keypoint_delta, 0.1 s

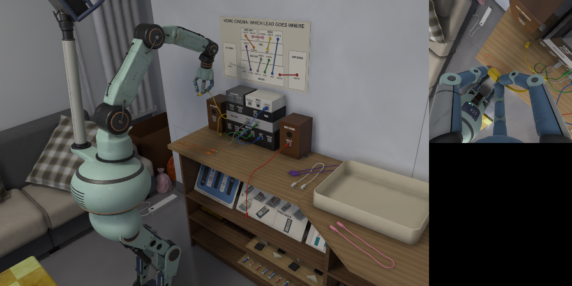R -107 628 1828, -20 97 17, 80 26 -55, 18, tips 0 -35 146, 8 1 136, -7 2 136. Base. Camera 923, -3 45 89, 100 7 0

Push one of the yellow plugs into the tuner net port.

R493464505517502507490495518t500499500i489499493m511498493 B500500500
